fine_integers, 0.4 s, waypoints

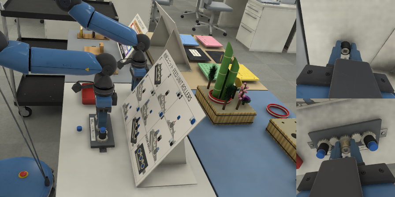R 509 -44 43, 0 0 -100, 28 -96 0, 24. L 600 242 23, 0 0 -100, 31 -95 0, 24. Base. Camera 645 -816 651, 1 85 -53, 99 7 14
50887,-4354,4280,31084,4406,-9,2353,59987,24233,2298,30998,4980,30,2353,0,0,0

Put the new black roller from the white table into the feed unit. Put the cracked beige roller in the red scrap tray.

50854,-5250,9606,31079,4406,2,0,59277,23430,8274,30996,4981,27,0,10,-7,-1
